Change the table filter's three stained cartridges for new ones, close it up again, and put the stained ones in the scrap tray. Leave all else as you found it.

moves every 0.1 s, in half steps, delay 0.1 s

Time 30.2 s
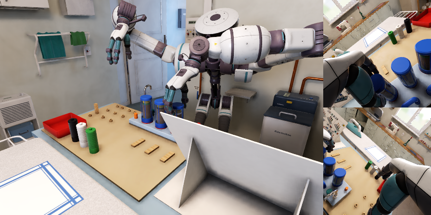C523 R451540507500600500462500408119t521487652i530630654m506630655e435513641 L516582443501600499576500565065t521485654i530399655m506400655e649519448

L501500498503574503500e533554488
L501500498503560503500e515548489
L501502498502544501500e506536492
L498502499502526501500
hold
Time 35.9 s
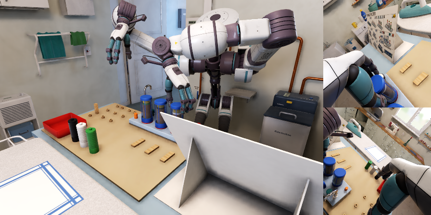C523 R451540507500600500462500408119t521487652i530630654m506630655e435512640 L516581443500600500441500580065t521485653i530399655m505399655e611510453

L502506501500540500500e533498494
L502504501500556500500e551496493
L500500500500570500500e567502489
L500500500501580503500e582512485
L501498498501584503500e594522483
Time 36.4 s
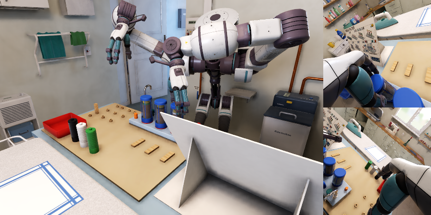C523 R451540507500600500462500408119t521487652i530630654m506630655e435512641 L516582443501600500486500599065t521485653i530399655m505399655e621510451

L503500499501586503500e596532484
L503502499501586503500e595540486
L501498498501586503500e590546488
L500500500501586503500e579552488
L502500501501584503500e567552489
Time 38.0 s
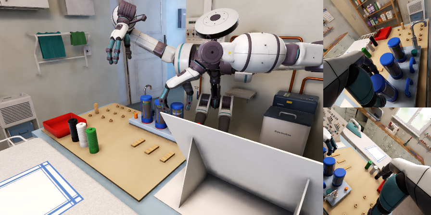C523 R451540507500600500462500408119t521487652i530630654m506630655e435512641 L516582443500600500600500509063t521484653i530400655m505401655e656534444

Lt500496500i500505500m500506500
Lt500496500i500506500m500506500
Lt500496500i500506500m500506500
Lt500501500i500501500m500506500
Lm500506500
Lt501491499i500507499m501503499
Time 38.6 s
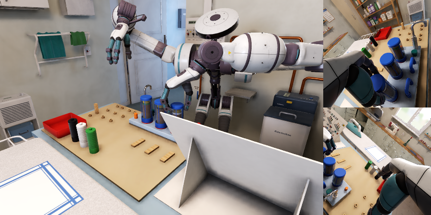C523 R451540507500600500462500408119t521487652i530630654m506630655e435512641 L516582443500600500600500509051t521480654i530406655m505411655e656534444

Lt502479496i500514497m501505497
Lt502469493i500520495m501508496
Lt502469493i499520496m500509497
L500500500500498500500i499521495m500511497
L500498500500492500500
L501496498500482500500t503470493
L501494498500472500500m501510497
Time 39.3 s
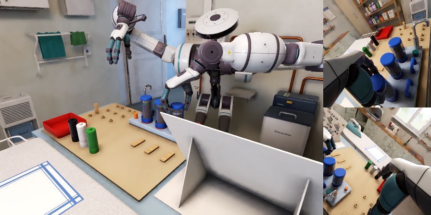C523 R451540507500600500462500408119t521487652i530630654m506630655e435512640 L516582443500600500599500514047t521477653i530408655m505412654e656534444

L500494500500464500500
L500494500498456499500e493458510
L500494500498448499500e486452512
L500494500498444499500e481456509
L502496501500442500500e473460508
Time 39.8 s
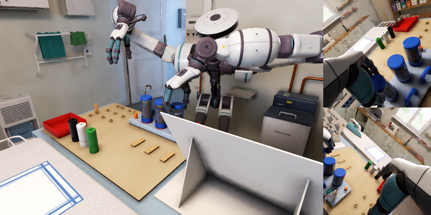C523 R451540507500600500462500408119t521487652i530630654m506630655e435512640 L516582443500600501586500552047t522477653i530409655m506412654e654525446

L499496502500442500500e464460509
L499496502498442499500e455462509
L499496502498442499500e446464510
L497496501498442499500e441464510
L497498501499440497500
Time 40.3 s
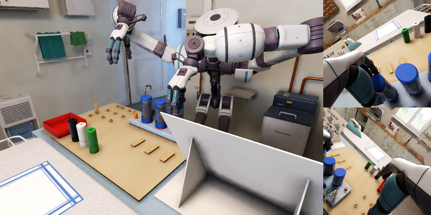C523 R451540507500600500462500408119t521487652i530630654m506630655e435512640 L516582443499600501546500589047t521478653i530409654m506412654e645516448

L498498499499440497500e435498499
L498498499499442497500e437512495
L500496500499442497500e436500501
L500496500501442498500e434478513
L500498500501442498500e436470518
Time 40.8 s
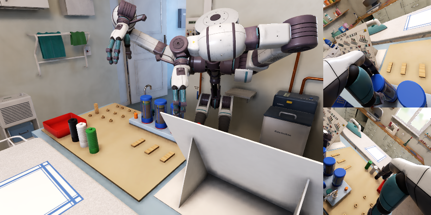C523 R451540507500600500461500408119t521487652i530630654m506630655e435512641 L516582443499600500492500600047t520478653i530409654m506412654e629514449

L500498500499442497500e437480517
L498496499499446497500t505469493i499519496e443492513
L496496498501456498500e452498510
L496494498501464498500
L497492497501472498500
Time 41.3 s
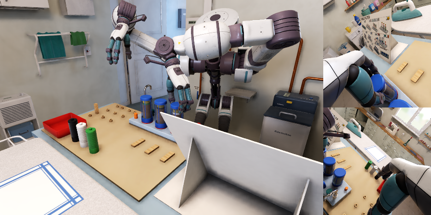C523 R451540507500600500462500408119t521487652i530630654m506630655e435512640 L516582443499600500446500584047t519478653i530409655m506412654e614510452

L497492497501482498500t507468492
hold
hold
L499492497500498500500t505479496i499513497m500506498
Lt501495500i500503500m500501500
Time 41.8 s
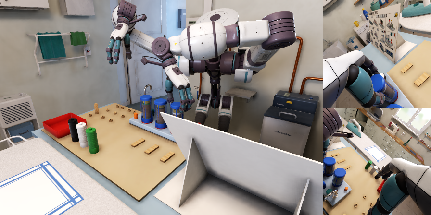C523 R451540507500600500462500408119t521487652i530630654m506630655e435512640 L516582443500600499437500578047t520478653i530409655m506412654e610511453

Lt499500500i500499500m500499500
L496494498t499500500
Lt500499500i500499500m500499500
Lt501500500i500499500m500499500
Lt501503500i500496500m500497500
Lt502505499i500493499m501491499
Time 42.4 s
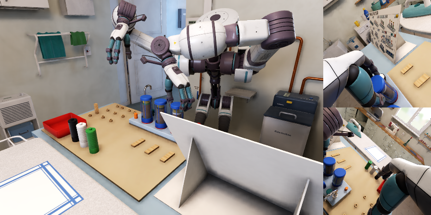C523 R451540507500600500462500408119t521487652i530630654m506630655e435512640 L516581443500600499437500577052t519481654i530407655m505410655e610511453

Lt502506499i500493499m501490499
Lt501503500i500496500
Lt501500500m500498500
hold
L500502500500504500500
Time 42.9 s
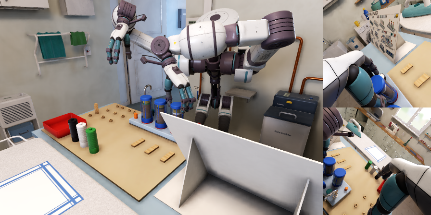C523 R451540507500600500462500408119t521487652i530630654m506630655e435512640 L516581443500600500437500577066t521486653i530400655m506399654e610511453

L501506498500516500500
L503508499500532500500
L503504499502548501500e544496493
L502500501502562501500e558496492
L502498501500576500500e575504488
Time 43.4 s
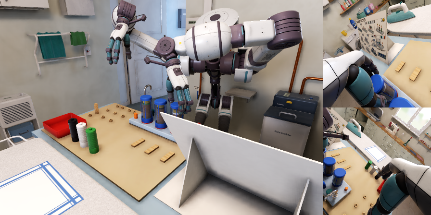C523 R451540507500600500462500408119t521487652i530630654m506630655e435512641 L516582443500600500462500592065t521485653i530400655m506400654e616511452

L502500501499584502500e589516485
L500500500501588503500e596526484
L501500498501588503500e598536485
L501498498501588503500e595542486
L502500501501588503500e588548487
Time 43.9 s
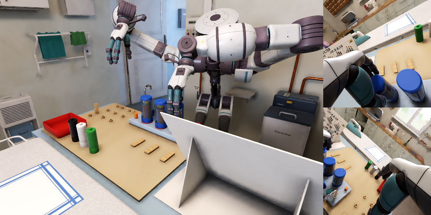C523 R451540507500600500462500408119t521487652i530630654m506630655e435513641 L516582443501600499540500592065t521485653i530400655m506400654e637515448

L503498499503586503500e576550491
L503502499503584503500e562554492
L499502497503580503500e543554490
L499500497504574502500
L501500498504560502500
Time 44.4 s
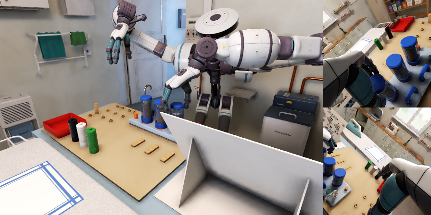C523 R451540507500600500462500408119t521487652i530630654m506630655e435512641 L516582443501600499593500536065t521485653i530400655m506400654e654527446

L501502498503544503500
L500502500501526503500
hold
L500500500
Lt500499500i500501500
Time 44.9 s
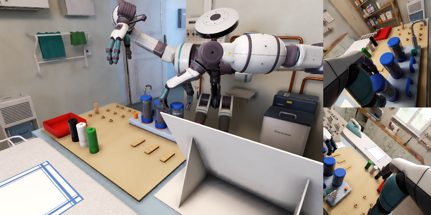C523 R451540507500600500462500408119t521487652i530630654m506630655e435512641 L516582443499600499600501509065t521485653i530400655m506400654e656536444

Lt500495500i500504500m500504500
Lt500494500i500505500m500505500
Li500505500
Lt500496500i500505500m500505500
Lt500496500i500505500m500504500
Lt500501500i500501500m500504500
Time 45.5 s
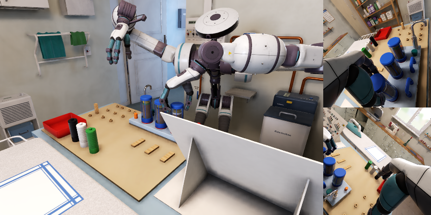C523 R451540507500600500462500408119t521487652i530630654m506630655e435512641 L516582443499600500600501509054t521479653i530406655m506405654e656536444

L500498500501494498500m500504500
L502498501500486500500m500504500e502480505
L501496503500478500500m500504500
L501496503500470500500t500498500i500502500m499500500
L500496500500460500500t501487499i500509499m500504499
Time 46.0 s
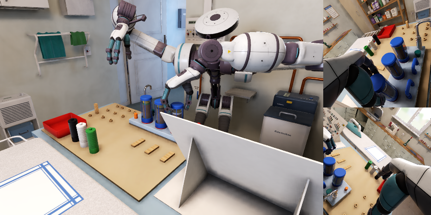C523 R451540507500600500462500408119t521487652i530630654m506630655e435512641 L516582443500600500598500519052t521480653i530406655m506410655e656533445

L500498500500450500500t502476496i499516497m500507498e492460510
L500498500500444500500t502471494i499520496m501510497e483456510
L500498500498444499500e475460509
L500500500498442499500t502470493i499521495m500511497e466462508
L500500500498442499500t503470493m500511497e458464506
